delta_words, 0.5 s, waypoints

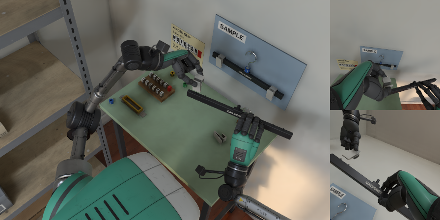R 247 789 576, 40 -2 92, -10 -100 2, 18, tips 15 24 125, 21 58 125, 4 57 125, -13 55 121, -27 54 109. L 97 715 673, 66 69 -31, -48 7 -88, 14, tips 15 -27 124, 15 -67 125, 6 -45 62, -10 -43 56, -22 -42 51. Base. Camera 1144, 0 79 61, 100 0 0

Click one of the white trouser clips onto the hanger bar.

R down 1 away 1 close 14t502528491i499486494m500492497r501496499l500500500 L right 4 down 31 near 21 tipaway 0 close 13t502487497i503514497m500500500r500500500l500500500 B500500500
